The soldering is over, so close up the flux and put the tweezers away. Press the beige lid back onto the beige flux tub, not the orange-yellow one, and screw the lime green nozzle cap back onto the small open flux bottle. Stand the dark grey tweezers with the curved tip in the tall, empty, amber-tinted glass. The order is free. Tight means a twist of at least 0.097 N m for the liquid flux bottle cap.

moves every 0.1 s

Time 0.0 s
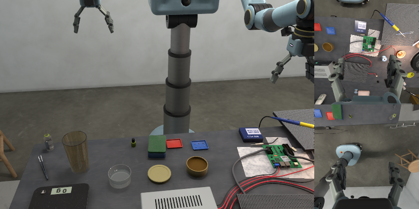C533 R442577493500600501401501487104e395484547 L605600441500600500599500512104e596569516

hold
R497498493497503499500
R493496481493508497500
R488495470490513495500
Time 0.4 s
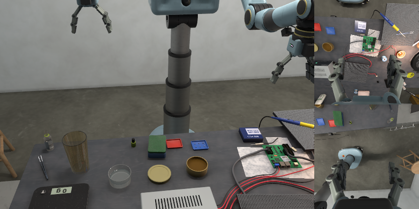C533 R440576488503600494400503495104e393488548 L605600441500600500599500512104e596569516

R483494463488517494500
R481493461487519493500 L500499501
R480493462487519493497
R479494464488520492500
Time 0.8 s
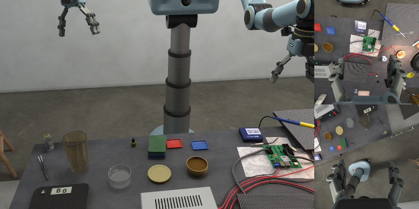C533 R432574472509596475403514520101e387500552 L605600441500600500599500512104e596570516

R478495466489520492500
R477497468489520491500
R476498469490520491500e493544504
R476501470491521490500e498533501 Le500500500
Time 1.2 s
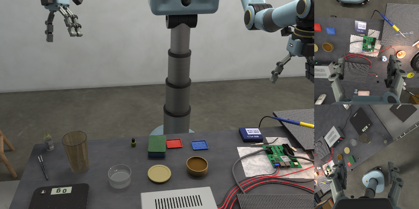C533 R422573458513590459416531544101e383518555 L605600441500600500599500512104e596570516

R476502472492521491500e499530500 Le500500501
R478505473492520490503e502540498
R478508474493520489497
R479511476494521488500
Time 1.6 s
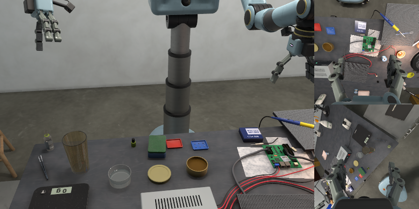C533 R413575447513584447438548562101e384534554 L605600441500600500599500512104e596570516

R481514477495521488500
R484517478496520487500
R486520479496520487500
R489523479497520487500
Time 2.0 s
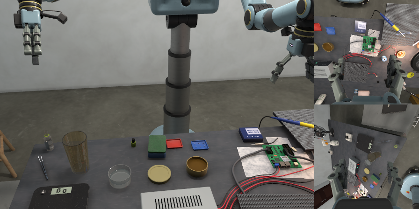C533 R407582439512580441464559572098e388550551 L605600441500600500599500512104e596570516

R493526479498520486500
R498530480500520485503
R503532480501519485497
R509535480501518486500
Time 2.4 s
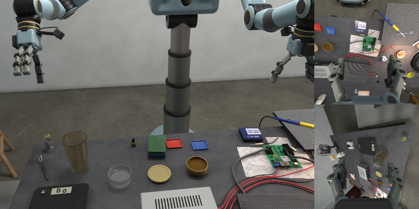C533 R406595429512577437503563578099e398565544 L605600441500600500599500512104e596570516

R515537480502518485493
R523539480504518485500
R530539480505517485500
R536537481505515485500
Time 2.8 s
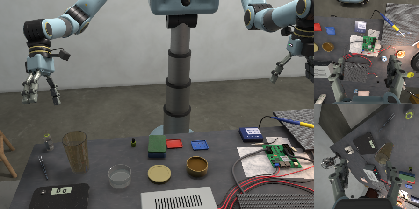C533 R416612421514578439535553577094e413578535 L605600441500600500599500512104e596570516

R540534483505514486500
R544531485506512487500
R547529487506510489500
R549525488506509490500
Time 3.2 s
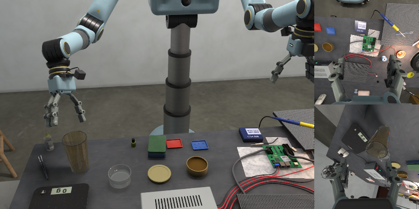C533 R434625414519580444556538574094e429585526 L605600441500600500599500512104e596570516

R551522489507508490500
R552519491507507491500
R553517492506506492500
R554514494506505493500
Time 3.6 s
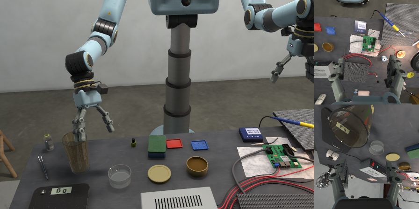C533 R453632411524583449566524571094e444587519 L605600441500600500599500512104e596570516

R555511495506504493500
R555509496506504493500
R555507498506504494500
R556505500507503495500
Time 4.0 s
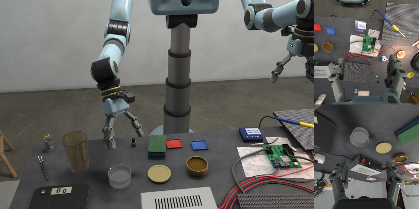C533 R476637409529585455572511568094e459586514 L605600441500600500599500512104e596570516

R556503501506502495500
R552502502505501496500
R545500503505501497500
R530499503
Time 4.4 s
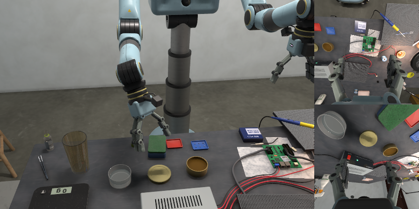C533 R497638410533586462574501567094e471583511 L605600441500600500599500512104e596570516

R513499502
hold
hold
hold
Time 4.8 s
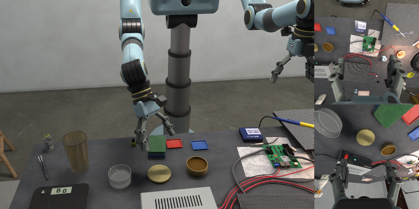C533 R501638410533587462574500567094e473583511 L605600441500600500599500512104e596570516

hold
R500500501 L500500500
R500505501e500504499 L500505500e500505500
R500513500e500513499 L500513500e500514500
R500522500e500520499 L500522500e500522500
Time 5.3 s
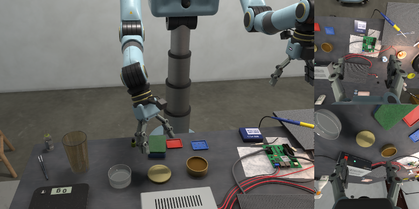C533 R501642410533587463574500567094e473585511 L605604441500600500599500512104e596572516

R500527500e500523499 L500527500e500525500
R500526500e500522499 L500527500e500524500
R500521501e500522500 L500524501e500523500
R500517501e500522500 L500521501e500521499
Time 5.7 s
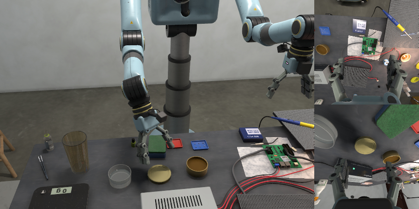C533 R501652410533587463574500567094e473595511 L605615441500600500599500512104e596582516

R500518501e500521500 L500522501501500500500e500521499
R500517500e500521499 L500521501e500520498
R500511500e500521500 L500514500e500518498
R500503500
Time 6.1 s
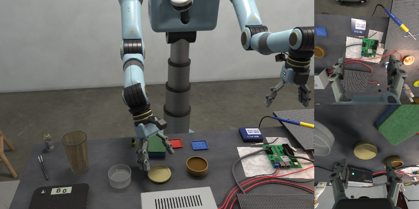C533 R501658410533587463574500567094e473604511 L605623441500600501599500512104e596590515

hold
hold
hold
hold
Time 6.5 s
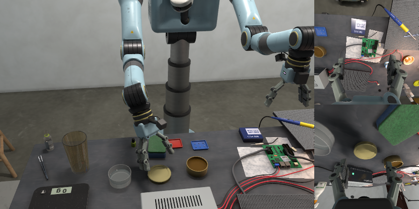C533 R501658410533587462574500567094e473604511 L605622441500600501599500512104e596591515

R501509497
R503517493501500499500
R503520493
R502517495
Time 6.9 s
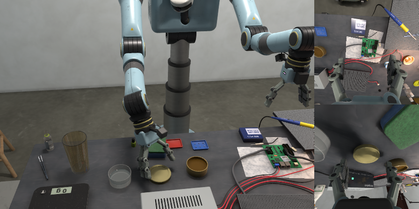C533 R502663408534587463574499567094e474600507 L605622441500600501599500512104e596591515

R501515499
R501512500
R500508501
hold
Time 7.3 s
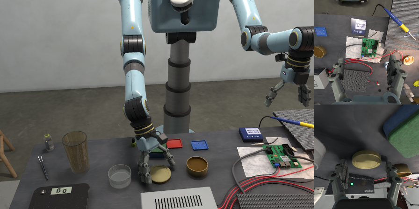C533 R502669408534587463574499567094e474597505 L605622441500600501599500512104e596591515

hold
R500499500500501500466
R500500500
hold
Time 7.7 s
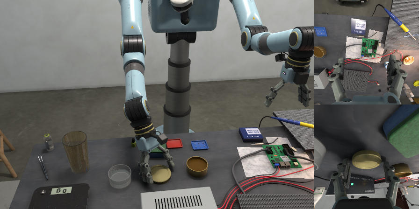C533 R502669407533587463575499566080e474597505 L605622441500600501599500512104e596591515

hold
R501501502500499500500
hold
hold
hold
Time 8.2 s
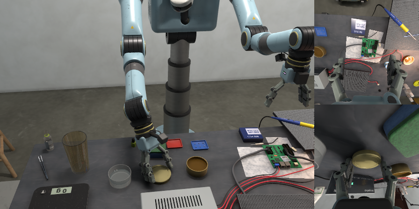C533 R502669407534587463575500567073e474597505 L605622441500600501599500512104e596591515

R502485502
R507471504500498500500
R521467511500494500500
R534475518501491500500
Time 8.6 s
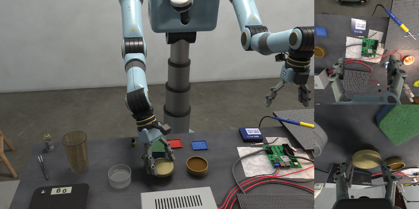C533 R505660410535587464572500569073e476602509 L605622441500600501599500512104e596591515

R541482521500490500500
R542486520500490500500
R537489518500492500500
R530492515501494499500
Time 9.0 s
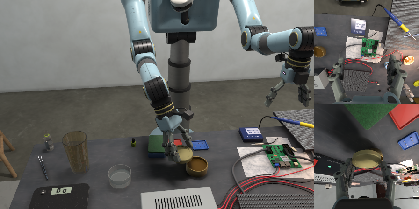C533 R522654418539587469563500578073e484605514 L605622441500600501599500512104e596591515

R517495510
R506498504
R500500501500500500500
hold
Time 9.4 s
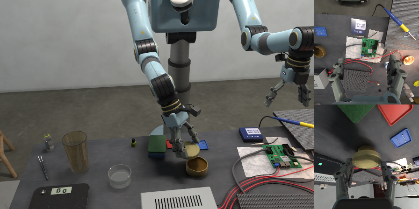C533 R526653420540587470561499580073e487606515 L605622441500600501599500512104e596591515

hold
R509506494
R517512488
R520515486
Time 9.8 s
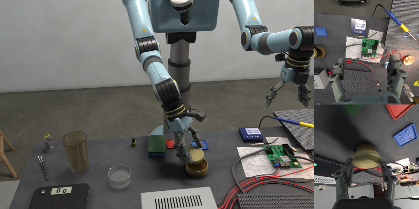C533 R530656417540587471561499580073e488602512 L605622441500600501599500512104e596591515

R517514488
R511512493499500500500
R504510498
R500510500
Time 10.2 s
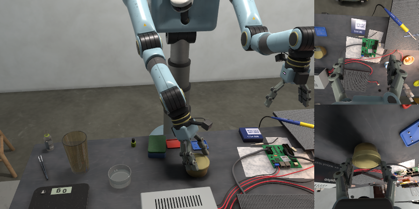C533 R534661414540587470561499580073e490595506 L605622441500600501599500512104e596591515

R499510500
R500513501
R499515501
R499510501
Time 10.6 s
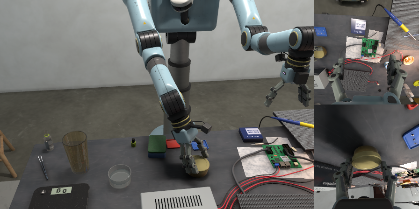C533 R534664414541586470560499580074e490593505 L605622441500600501599500512104e596591515

hold
hold
hold
R499499501
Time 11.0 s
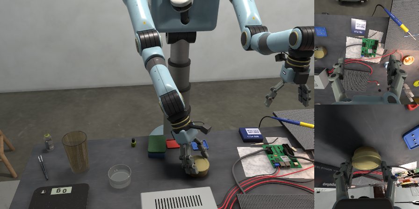C533 R534664414541586471561498580074e490592504 L605622441500600501599500512104e596591515

R499494501
R500493501
hold
hold
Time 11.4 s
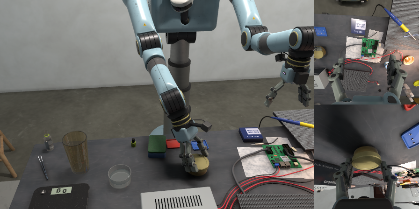C533 R534663414540587470561499580073e490595506 L605622441500600501599500512104e596591515

hold
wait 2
R500498500
R500498500
hold
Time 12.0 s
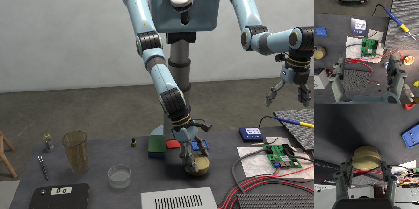C533 R534662414540587470561499580073e490594506 L605622441500600501599500512104e596591515

hold
R500503501
R500506501500500500516
R500505501
hold
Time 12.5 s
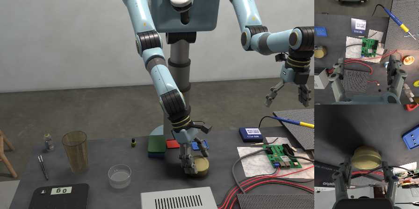C533 R534664414540587470561499580085e490594505 L605622441500600501599500512104e596591515

hold
hold
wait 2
R500483500500500500496 L487507497498496506494
R498465500499500501490 L473516492496492512485
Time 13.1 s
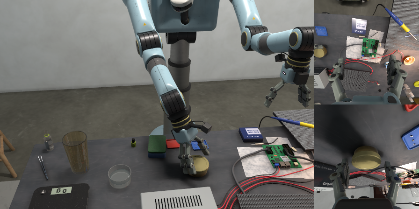C533 R534664415540587470561499580090e490595506 L605623441499600501599501513104e596591515

R489457502497497503500 L461521490496488517500
R478461506495494507494 L454521489496485520484
R467471508493492511500 L450520490497482523500
R460482510492490513495 L450517491499481525488
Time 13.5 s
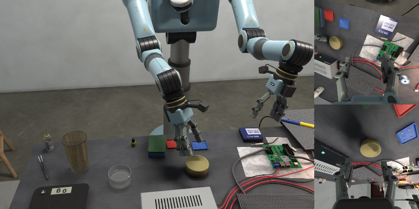C533 R526646416534588466555511583076e489603513 L585632436471595492590530533079e594594518

R456491512491489514500 L452512492501481525500
R455495512491489514495 L454508493503481525489
R454496512492489515500 L458505494505481525500
R455496512493489516495 L461502495506481525490
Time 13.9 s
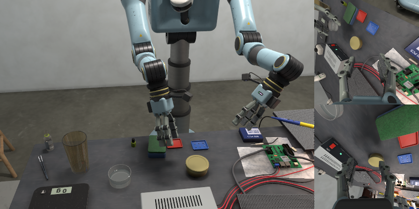C533 R510644420524588460540529587066e483611521 L569636433446583485567552553063e592598520

R454496512494489516500 L465499495508481525500
R454497513494488516495 L468498496509481524493
R452496513495488516500 L471496496511482524500
R451496513497488516494 L473495496512483524500
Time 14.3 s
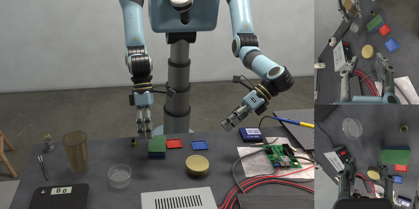C533 R489642426510588453514545588057e474617527 L553636430424561476525561575050e590602524

R449495514498487516500 L477493495512483524500
R447496515499486515494 L480494495513484523500
R445495515500486515500 L484493495514484523500
R445495515502486514500 L486493495515485523500
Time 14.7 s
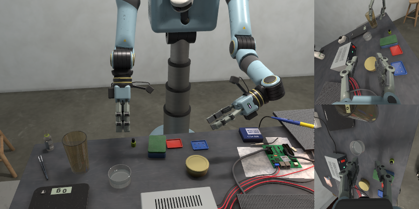C533 R467640432500588452487548587045e458620532 L544633428414539466487547587050e588605526

R447495516503486514500 L489494494516486523500
R447495515503485514500 L492494494516486523500
R447496515504486514500 L495496495514488520500
R448495515505486514500 L497497496511490516500
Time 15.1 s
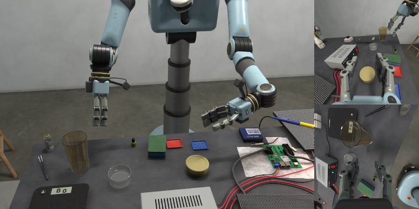C533 R445638438492589454459539583045e438617537 L541631425412520456459518590050e587607529

R449495515506487514500 L498498497507494510500
R449495515506487514500
R450495515506487514500
R450495515505487514500
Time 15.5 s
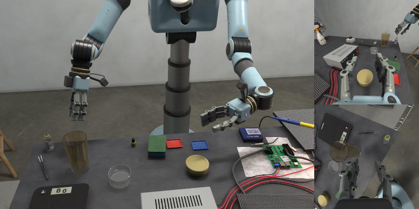C533 R424636444483590459437522575045e421609541 L540631424413515453453508588050e586608530

R451497514505488514500
R454500511505489514500
R464508504504491512500
R475514499503494509500
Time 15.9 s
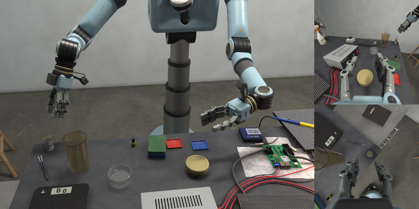C533 R406637447472588461423504564045e409602547 L540630425413515453454509588050e586608530

R487511498502497505500
hold
hold
R501500501
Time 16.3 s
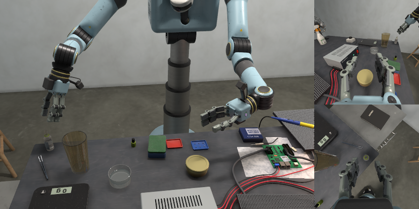C533 R402640447469587462422500562045e410603546 L540631424413515453453509588050e586608530

R500502500500500500493
R499511497
R498519494500500500491
R497522492
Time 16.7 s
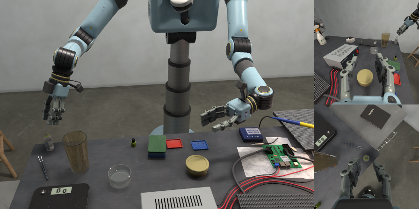C533 R402644445469587462422499562035e412605546 L540631424413515453453509588050e586608530

R496520492
R496517494
R496514495
R497508497
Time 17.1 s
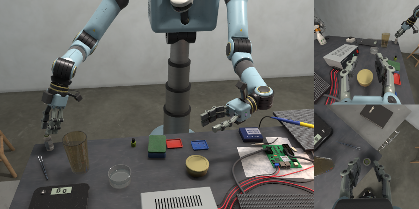C533 R400652442469587462422500562035e416607544 L540631424413515453453509588050e586608530

hold
R500499500
R500499500500500500465
hold
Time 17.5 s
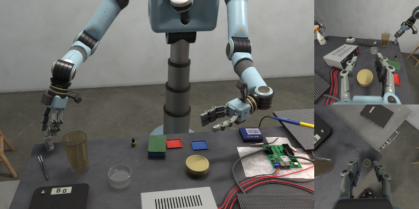C533 R399652442469587462422500562032e417607543 L540631424413515453454509588050e586608530

hold
hold
hold
hold
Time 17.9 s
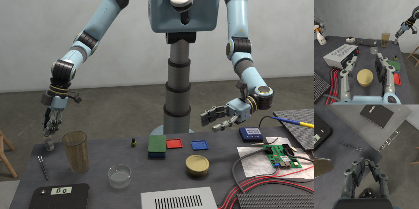C533 R399652442469587462422500562012e417607543 L540631424413515453454509588050e586608530

hold
hold
R500482501
R501464500
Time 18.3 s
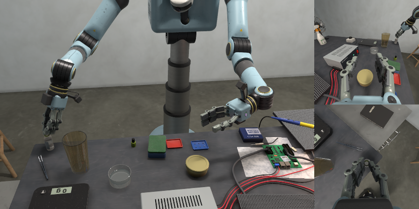C533 R400652442469587462422500562011e416607543 L540631424413515453454509588050e586608530

R508452498500497499500
R513453497501495499500
R511469497
R505487499
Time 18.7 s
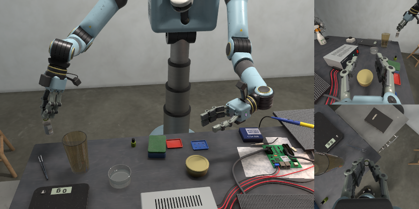C533 R403633441472588461419500559011e412602541 L540630424413515453454509588050e586608530

hold
hold
R521492495502493498500
R543485489504486497500
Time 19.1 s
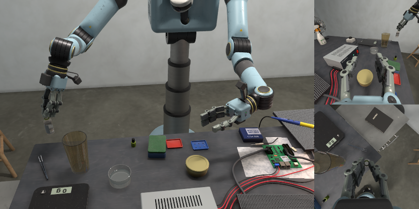C533 R406632441474588461417500556011e413602539 L540631424413515453454509588050e586608530

R556485486504482497500
R557490486503482496500
R557494486502482496500
R557495486502482496500
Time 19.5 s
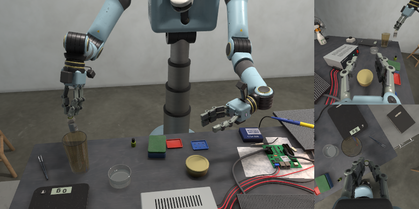C533 R429627435488591461406502533011e427607530 L540631424413515453453509588050e586608530

R558495486501482496500
R558494486500482496500
R557494487499482496500
R557495487499483496500
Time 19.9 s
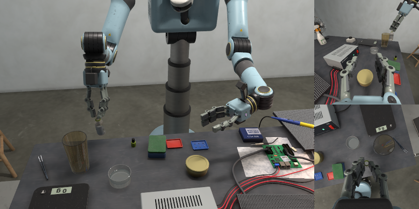C533 R453625429503592460401507508011e443610522 L540631424413515453453509588050e586608530

R557495486498483496500
R557494486498482497500
R557494487497482497500
R556494487496483496500
